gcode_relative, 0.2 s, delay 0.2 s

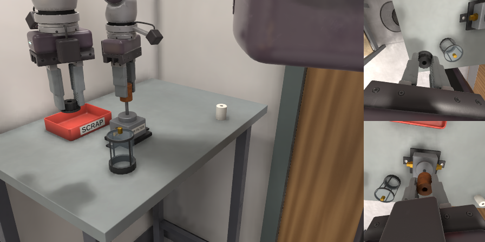R 440 -170 129, 0 0 -100, 0 -100 0, 29. L 449 26 172, -1 0 -100, -59 -81 0, 25. Base. Camera 81 495 389, 28 -86 -42, -95 -32 1

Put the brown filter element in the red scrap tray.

T1 G91 G1 X38.0 Y-3.4 Z2.4 A0.0 B0.0 C0.0 S24.4
T2 G91 G1 X0.0 Y0.0 Z0.0 A0.0 B0.0 C0.0 S0.0
